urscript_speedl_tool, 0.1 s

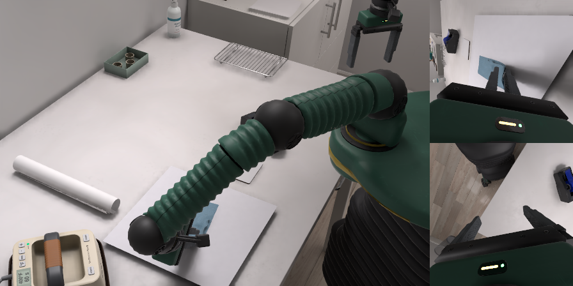R 473 769 1386, 0 100 0, -95 0 -32, 110. L -6 954 868, 30 71 64, -29 71 -64, 16. Base. Camera 991, 3 62 79, 100 -5 0

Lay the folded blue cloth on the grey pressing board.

speedl(in_tool([0.000, 0.000, 0.000, 0.00, 0.00, 0.00]), a=5) # right
rq_move(0) # right
speedl(in_tool([0.003, 0.002, -0.030, -0.05, 0.01, 0.00]), a=5) # left
rq_move(215) # left
set_base([0.000, 0.000, 0.00])
